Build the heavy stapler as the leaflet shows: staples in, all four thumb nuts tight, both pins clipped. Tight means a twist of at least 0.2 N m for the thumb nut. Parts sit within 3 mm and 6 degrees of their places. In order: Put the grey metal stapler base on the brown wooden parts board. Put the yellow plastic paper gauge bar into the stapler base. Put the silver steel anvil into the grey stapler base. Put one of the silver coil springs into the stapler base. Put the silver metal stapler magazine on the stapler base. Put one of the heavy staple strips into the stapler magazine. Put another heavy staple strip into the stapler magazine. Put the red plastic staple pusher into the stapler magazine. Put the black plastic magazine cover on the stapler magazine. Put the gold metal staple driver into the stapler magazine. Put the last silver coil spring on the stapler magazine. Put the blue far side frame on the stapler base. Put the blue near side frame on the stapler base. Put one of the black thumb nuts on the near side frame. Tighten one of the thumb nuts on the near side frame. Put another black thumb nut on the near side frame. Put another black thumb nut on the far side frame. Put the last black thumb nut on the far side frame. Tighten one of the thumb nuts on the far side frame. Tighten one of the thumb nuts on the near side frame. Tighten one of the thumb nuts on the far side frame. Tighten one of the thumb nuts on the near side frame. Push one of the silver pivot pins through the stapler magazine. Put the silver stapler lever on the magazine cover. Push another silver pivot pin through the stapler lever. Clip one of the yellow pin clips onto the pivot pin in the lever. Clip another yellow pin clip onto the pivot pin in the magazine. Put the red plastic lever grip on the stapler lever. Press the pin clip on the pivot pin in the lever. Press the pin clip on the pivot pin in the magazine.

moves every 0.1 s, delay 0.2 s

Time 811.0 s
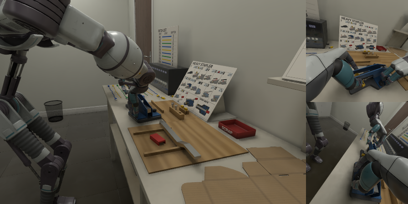C517 R480584486500600502472498596035t521529653i534583655m509586654e435477380 L470569537521571433405500470017t521468653i523416655m509445593e393516673

hold
hold
hold
hold
hold
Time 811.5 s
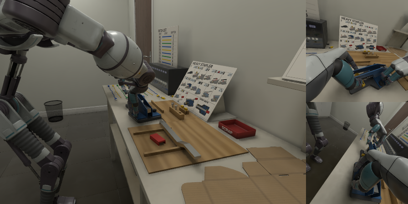C517 R480584486500600502472498596031t521532653i534583655m509584654e435477380 L470568537521571433405500470017t521468653i523416655m509445593e393516673

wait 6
R500498500t500499500i500501499m500501500
R500496500i500502499m500502500
R501492500i500502500
R501489500t500499500
R501483500500497500500
R501478500499494500500e501490501
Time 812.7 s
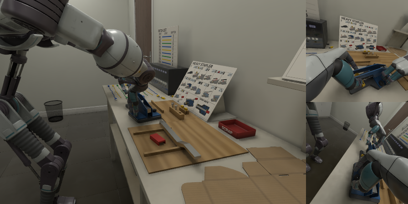C517 R480581486500600502472498596034t521531653i534585654m509586654e435477380 L470568537521571433405500470017t521468653i523416655m509445593e393516673

R502472501498489500500
R504468502498485500500
R507468504498484500500e512487512
R512472506498485500500
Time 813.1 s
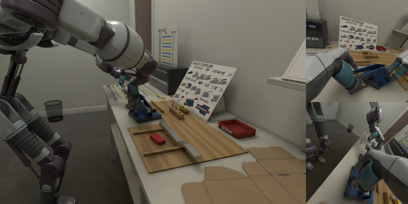C517 R481572486500600500462500592035t521530653i534586655m509586654e435473380 L470568537521571433405500470017t521468653i523416655m509445593e393517673

R522482512499489500500
R533491519499493501500e528496531
R539497523499496501500
R539499524499497501500e529500538
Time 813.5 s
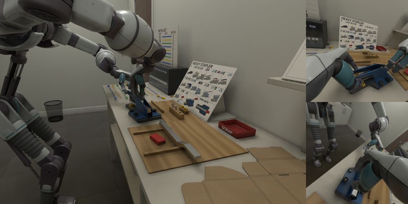C517 R487562490501600499446501584035t521530653i534586655m509586654e440470385 L469568537521571433405500470017t521468653i523416655m509445593e393517673

R537503521499497501500
R532509518500496500500
R519523511500495500500e518515526
R509529506500495500500
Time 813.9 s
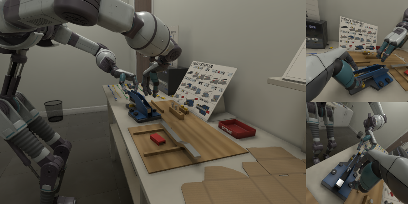C517 R503562499499600498442501581035t521530653i534586655m509586654e452470400 L470568537521571433405500470017t521468653i523416655m509445593e393516673

R501534502500495501500
R498532500501495501500e505517509
R497525499
R499515500
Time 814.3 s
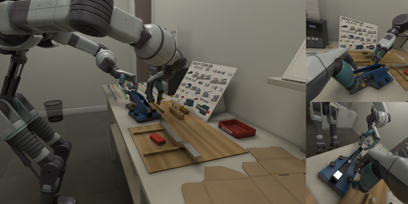C517 R506574501497600499436499577035t521530653i534586655m509586654e458477409 L470568537521571433405500470017t521468653i523416655m509445593e393517673

R500510500
R500508501
R500506501
R501504501
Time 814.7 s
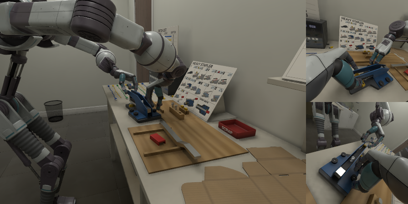C517 R506580501497600499434499575035t521530653i534586655m509586654e459481410 L470568537521571433405500470017t521468653i523416655m509445593e393517673

hold
hold
hold
hold
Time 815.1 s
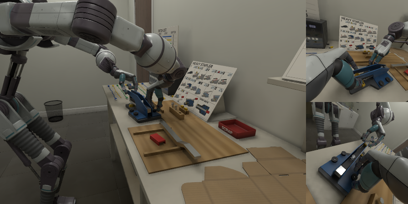C517 R506582501497600499434499575035t521530653i534586655m509586654e459482411 L470568537521571433405500470017t521468653i523416655m509445593e393517673

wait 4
R500501499
hold
R499501497
R499501497
R499503497
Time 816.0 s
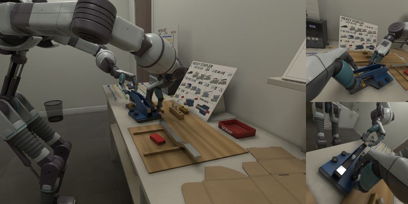C517 R506582501497600499434499575035t521530653i534586655m509586654e459482411 L470568537521571433405500470017t521468653i523416655m509445593e393517673

R500504499
R500503500
hold
hold
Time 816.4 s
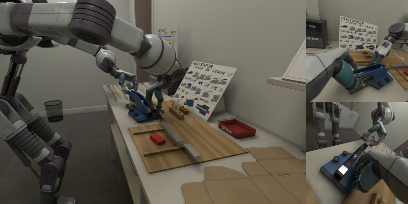C517 R506583500497600499434499575035t521530653i534586655m509586654e459483410 L470568537521571433405500470017t521468653i523416655m509445593e393517673

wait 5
Rm501501501
hold
Rt500503500i500496500m500498500
Rt500504500i500494500m500494500
Rt500504500i500494500
Rt500504500i500494500m500495500
Ri500494500m500494500
R500500500t500503501i500494500m500494500
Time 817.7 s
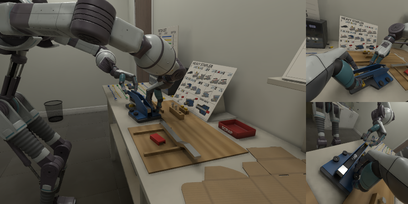C517 R505583500497600499434499575027t521534653i534580655m509581655e459483410 L470568537521571433405500470017t521468653i523416655m509445593e393517673

Rt500503501i500494500m500494500
Rt500504500i499499499m500500499
Rt500505498i499496498m499497498
Rt501517495i498491497m499491496
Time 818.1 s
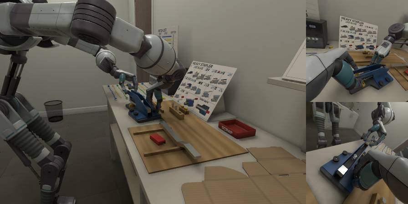C517 R505583500497600499434499575018t521536654i534575655m509576655e459483410 L470568537521571433405500470017t521468653i523416655m509445593e393517673

Rt502522492i498487496m499487495
Rt502521493
Rt502521493i498488496
hold
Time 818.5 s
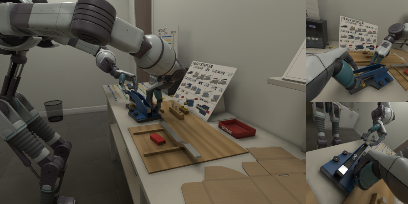C517 R505583500497600499434499575014t522539653i534574655m509574654e459483410 L470568537521571433405500470017t521468653i523416655m509445593e393517673

hold
R500500500500505500500t502524492i497487495m499488495e498496497
R500500500500510500500t503527491i497485495m499487495
R500500500500512500500t503526491i497486495m499488495
R500501500500512500500t503522493i498487496m500490496
Rt503521493i498489496
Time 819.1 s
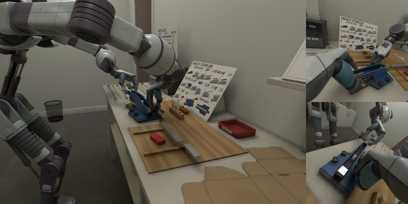C517 R505583500497600499440499580013t521540653i534573655m508574654e458482409 L470568537521571433405500470017t521468653i523416655m509445593e393516673

Rt505524492i497488496m500489495
Rt506527491i497487495m499487494
R500500500500501500500t506530489i496485494m499485493
hold
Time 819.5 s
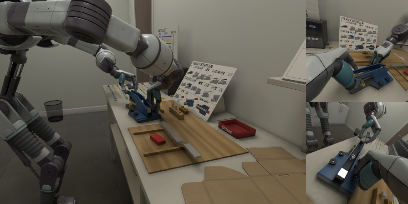C517 R505583500497600499448499586013t519539653i534572655m509574654e457482406 L470568537521571433405500470017t521468653i523416655m509445593e393516673

hold
Rt507530489
hold
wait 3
R500501500500505500500
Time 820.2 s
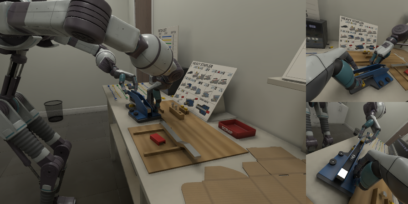C517 R505583500497600499449499586013t519539653i534572655m509574654e456482406 L470568537521571433405500470017t521468653i523416655m509445593e393516673

R500501500500510500500e495496492
R500501500500513500500
R500501500500513500500
Rt509530488
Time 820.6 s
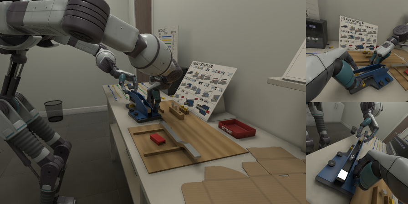C517 R505583500497600500456499590013t519539653i534572654m509574654e455482405 L470568537521571433405500470017t521468653i523416655m509445593e393516673

R501501500500503499500
R501501500
R501501500500501500500
hold
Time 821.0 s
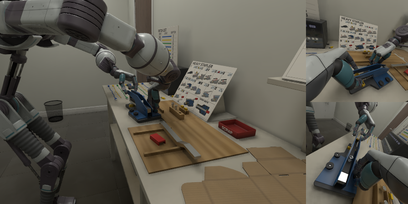C517 R505583500497600500465499594013t519540652i534572654m509574654e454481402 L470568537521571433405500470017t521468653i523416655m509445593e393516673

hold
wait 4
R500500500500506500500t510530489
R500500500500511500500e495494492
R500500499500513500500
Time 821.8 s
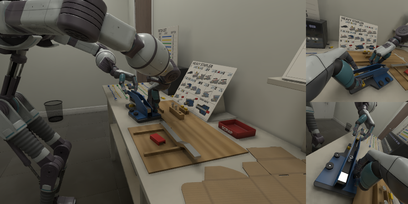C517 R505583500497600500465499594013t519540652i534572654m509574654e454481402 L470568537521571433405500470017t521468653i523416655m509445593e393516673

R500501499500512500500
R500501499500508499500
hold
R500501499500501500500
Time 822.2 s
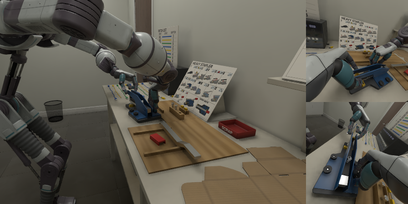C517 R505583500497600500480499598013t520539653i534572654m509574654e452479399 L470568537521571433405500470017t521468653i523416655m509445593e393516673

hold
hold
hold
hold
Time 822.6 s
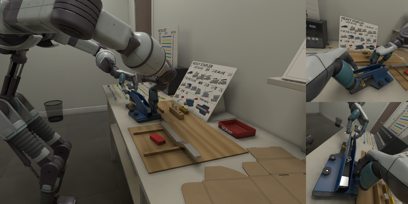C517 R505583500497600501483499598013t520540653i534572654m509574654e451479398 L470568537521571433405500470017t521468653i523416655m509445593e393516673

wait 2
Rt510530489i497484494
R500501499500503500500
R500500499500508500500
R499500500500512500500e496491495
R499500500500513500500
R499500500500511500500
hold
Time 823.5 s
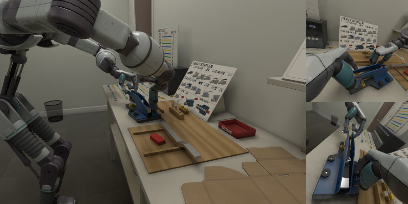C517 R505583500497600501491499600013t520540653i534572655m509574654e450477397 L470568537521571433405500470017t521468653i523416655m509445593e393516673

hold
R499500500500501500500
hold
Rt511530488m498485493
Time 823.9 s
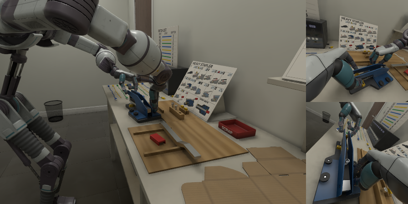C517 R505583500497600501501499600013t520540653i534572655m509574654e449475396 L470568537521571433405500470017t521468653i523416655m509445593e393516673

hold
hold
hold
hold
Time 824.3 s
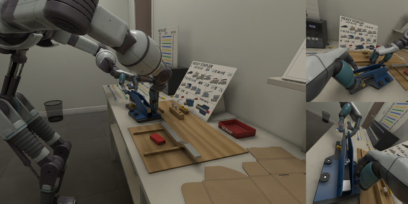C517 R505583500497600501501499600012t520540652i534572655m508573654e449475396 L470568537521571433405500470017t521468653i523416655m509445593e393516673

hold
Rt509525492i497486495m500488495
Rt504511497i499494498m500495498
Rt500499500i500501500m499500500
Rm500501500
Rt501500500i500501500
Rt501500500i500501500m500501500
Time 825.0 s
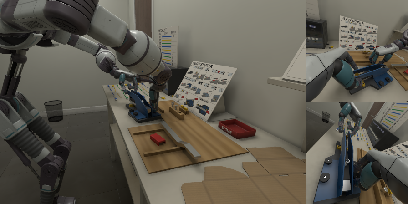C517 R505583500497600501501499600015t520538653i534573655m507574655e449475396 L470568537521571433405500470017t521468653i523416655m509445593e393516673

Rt501499500i500502500m500502500
Rt501495500i500508500m500507500
Rt502491500i500513500m501511500
Rt501493500i499510499
Rt501498500i499504500m501504500
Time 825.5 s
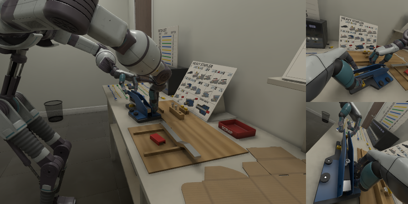C517 R505584500497600501501499600024t520535653i534578655m508579655e449475396 L470568537521571433405500470017t521468653i523416655m509445593e393516673

Rm501500500
hold
Rm500499500
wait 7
R500500500500497500500
R501500500500494500500
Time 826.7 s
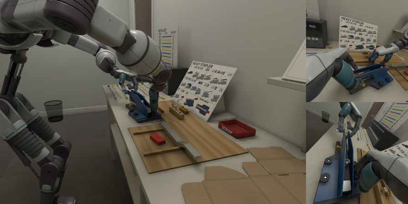C517 R505583500497600501501499600033t521531653i533585655m509585655e449475396 L470568537521571433405500470017t521468653i523416655m509445593e393516673

R501501500500490500500
R500501500500486500500e506507507
R500500500500482500500
R501500500500481500500
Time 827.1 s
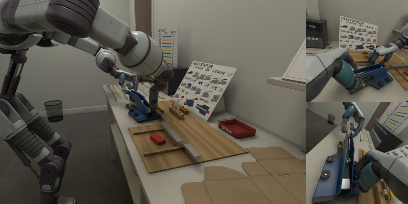C517 R505584500497600501491499600033t521531653i533585655m509585655e450477396 L470568537521571433405500470017t521468653i523416655m509445593e393516673

R501499500500481500500
R500501500499482500500e510505516
R500500500499481500500
R501500501500481500500
